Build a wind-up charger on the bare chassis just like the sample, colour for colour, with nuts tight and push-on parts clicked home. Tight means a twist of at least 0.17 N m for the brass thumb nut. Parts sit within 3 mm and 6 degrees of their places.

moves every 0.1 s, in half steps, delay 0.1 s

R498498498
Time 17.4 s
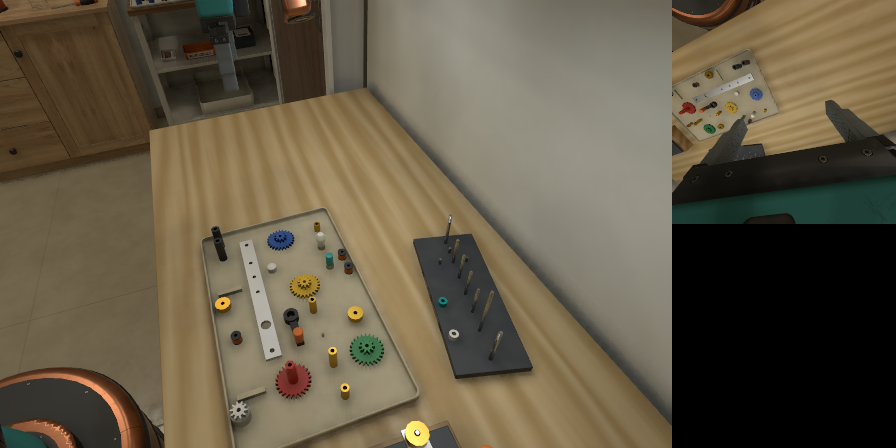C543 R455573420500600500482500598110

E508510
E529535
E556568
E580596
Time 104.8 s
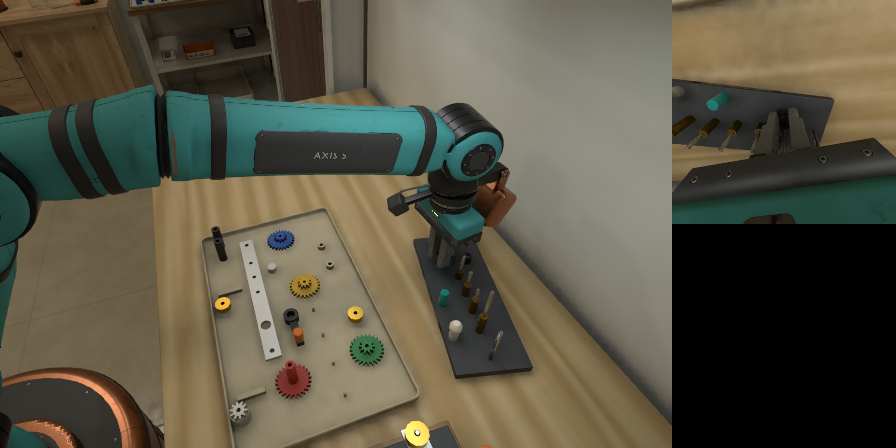C543 R539639373499600500457500590015

hold
hold
R498502499
R498506499
R500512500
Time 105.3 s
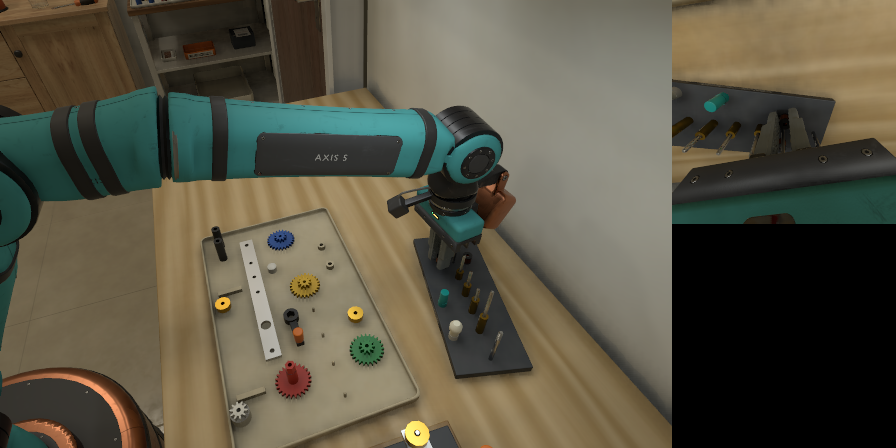C543 R539640373499600500457499590015

R500512500
R500508500
hold
hold
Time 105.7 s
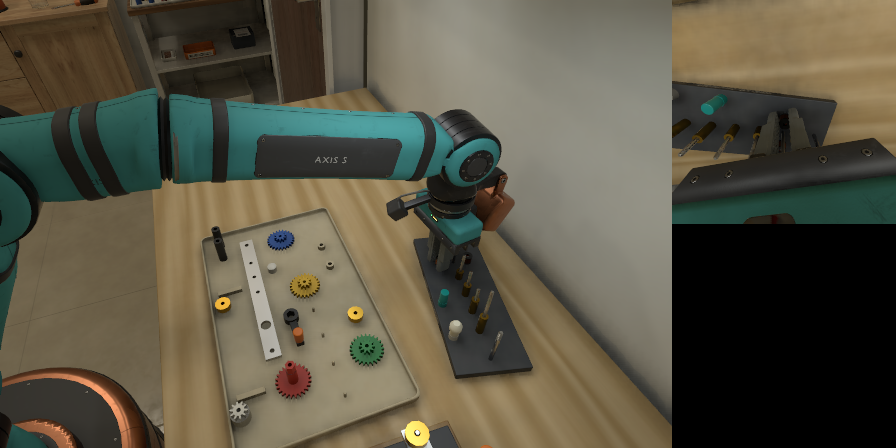C543 R539641373499600500457500590015

R500502500
R500496500
hold
hold
R500496500501500498500
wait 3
R500496500501500498514
R500496500500500500507
hold
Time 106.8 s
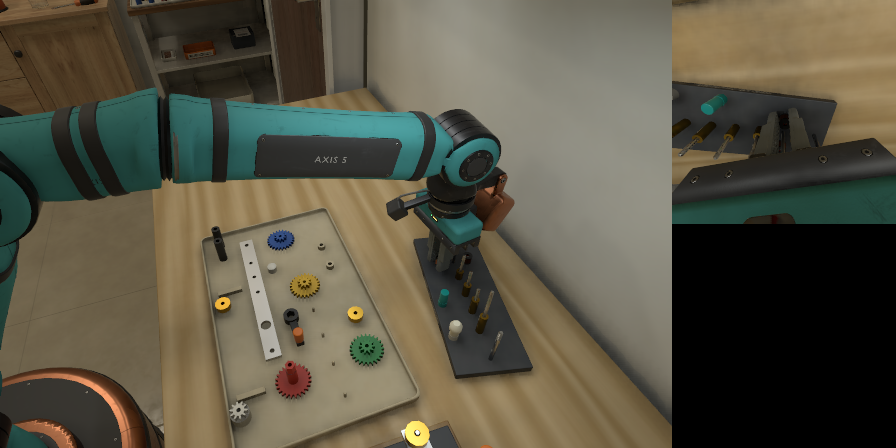C543 R539641373499600500457500590015

hold
hold
hold
R498480499
R495464497
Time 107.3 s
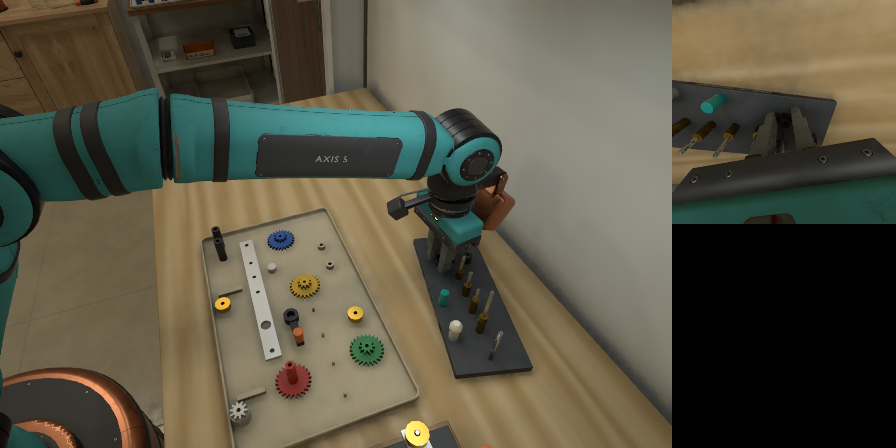C543 R539641373499600500457500590022

R477444483501502498500
R453434464501504498505
R427440439500508500500
R406454421500512500500
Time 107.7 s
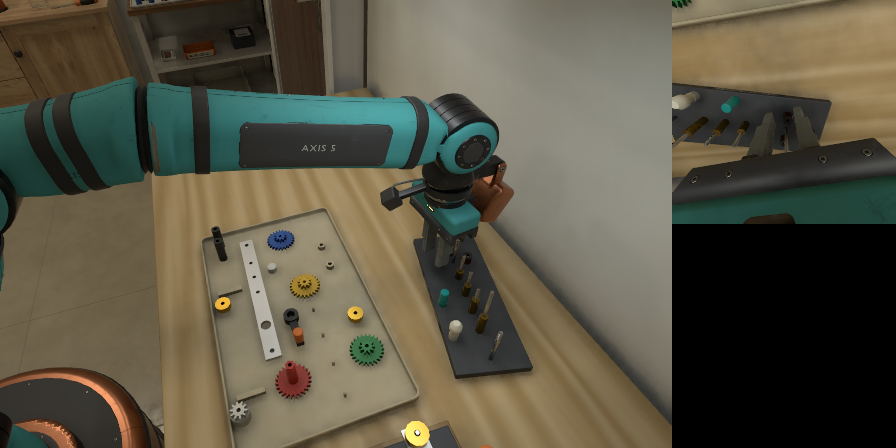C543 R535633370500600500458500591027

R393474410500516500500
R385486407500518500503
R383494405500518500500
R384496405500518500500
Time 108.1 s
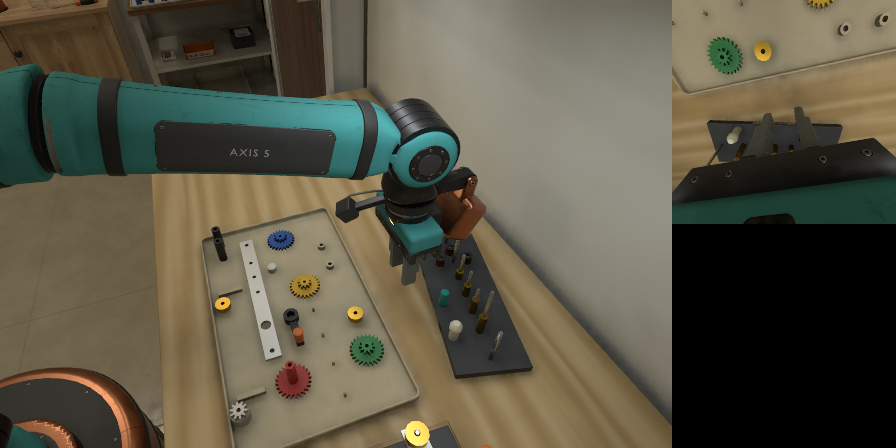C543 R519629357500600500466500594030

R386494408499518502500
R389494408499518502500
R389496409499518502500
R387498410500518500500
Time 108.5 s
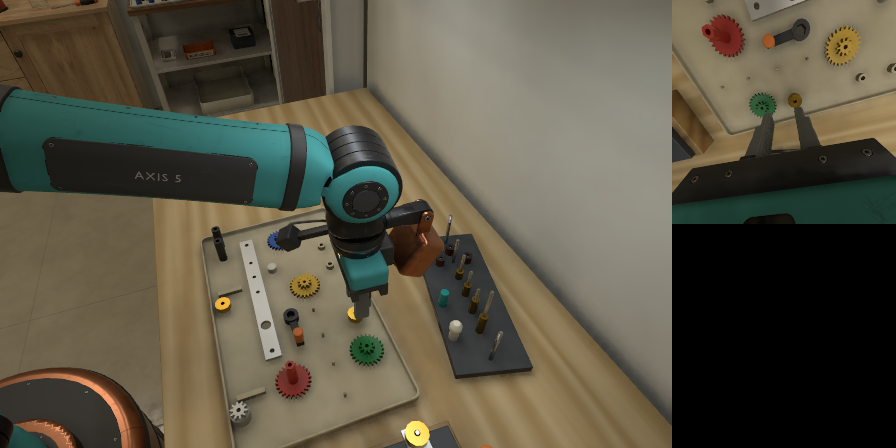C543 R499628340500600501477499597030

R388498410500518500500
R390496410498518500500
R393500407498518500500
R393504406498518502500
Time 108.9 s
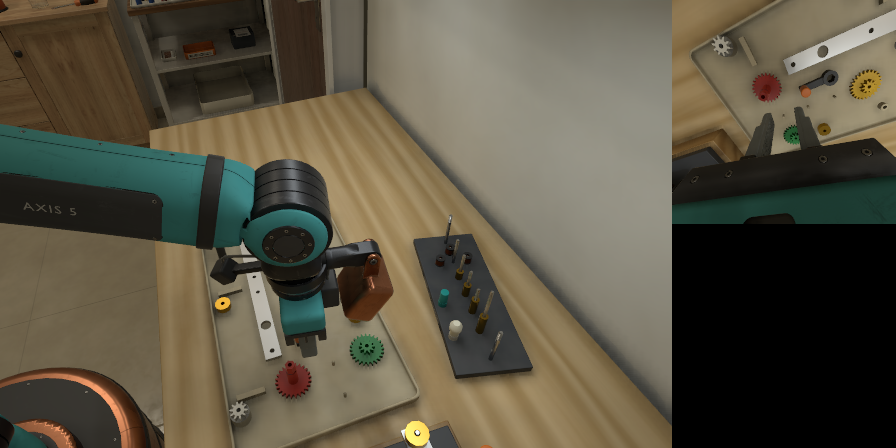C543 R484628328500600501485499599030

R397514410500516502500
R404520417500512502500
R427528440500508500500
R449532460
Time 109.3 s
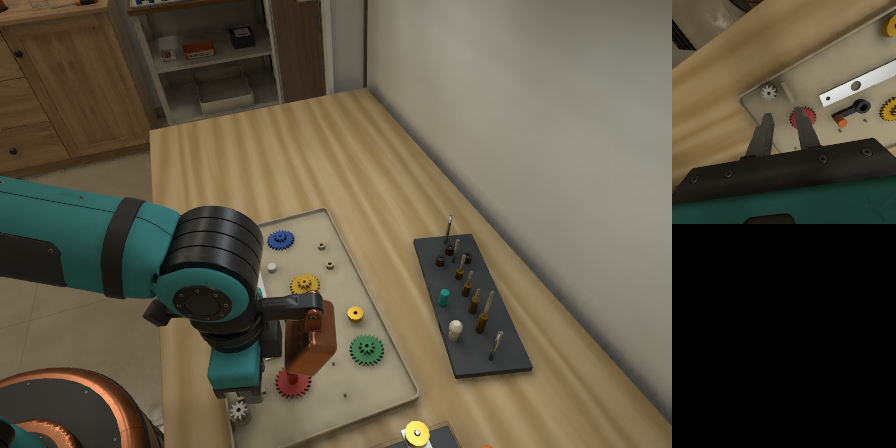C543 R468631313500600501494499600030

R471524480498502500500
hold
hold
hold
